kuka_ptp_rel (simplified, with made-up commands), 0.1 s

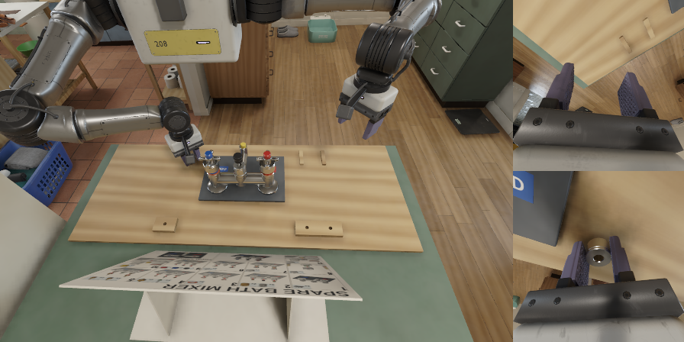R joints 75 15 -112 125 -118 78 -99, 282 -9 882, 0 1 -100, 57 -82 0, 30. L joints 91 90 -89 125 91 -91 -16, 357 450 1083, 0 0 -100, -77 -64 0, 60. Torso joints 388. Base. Camera 816 253 1485, -62 -6 -78, -4 100 -5

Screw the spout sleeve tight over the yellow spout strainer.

R: PTP_REL {A1 0.64, A2 -0.09, A3 0.60, A4 0.45, A5 0.91, A6 0.38, A7 0.16}
R: GRIP(25.9)
